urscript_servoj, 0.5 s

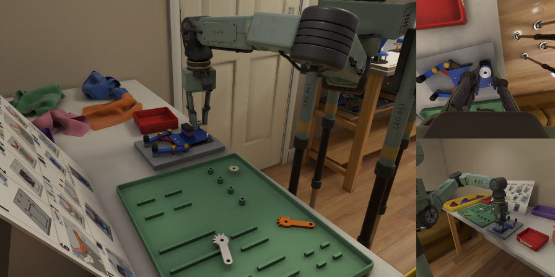R joints -15 111 84 122 69 84 -166, 483 -302 68, 0 0 -100, -85 53 0, 22. Torso joints 590. Camera 1118 265 436, -68 -57 -45, -64 76 1
servoj([-0.2578, 1.9366, 1.4686, 2.1327, 1.2071, 1.4590, -2.8905])
rq_move(207)
set_torso([0.590])

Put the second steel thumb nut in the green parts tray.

servoj([-0.3296, 1.9511, 1.4056, 2.0965, 1.1608, 1.5147, -2.8039])
rq_move(220)
